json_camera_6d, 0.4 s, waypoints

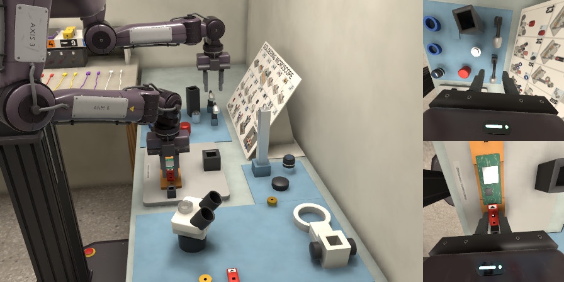R -115 87 1078, 1 87 49, 99 -7 11, 22. L 7 -189 1367, 1 87 49, 99 -7 11, 40. Base. Camera 655, -1 -87 -49
{"right": {"position": [-0.115, 0.087, 1.078], "rotation": [-0.126, -0.484, 0.866, 0.992, -0.070, 0.105], "gripper": 0.022}, "left": {"position": [0.007, -0.189, 1.367], "rotation": [-0.134, -0.487, 0.863, 0.991, -0.074, 0.112], "gripper": 0.040}, "base": [0.000, 0.000, 0.000]}

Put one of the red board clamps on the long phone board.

{"right": {"position": [-0.115, 0.091, 1.080], "rotation": [-0.126, -0.484, 0.866, 0.992, -0.071, 0.105], "gripper": 0.009}, "left": {"position": [0.007, -0.189, 1.367], "rotation": [-0.134, -0.488, 0.863, 0.991, -0.074, 0.112], "gripper": 0.040}, "base": [0.000, 0.000, 0.000]}
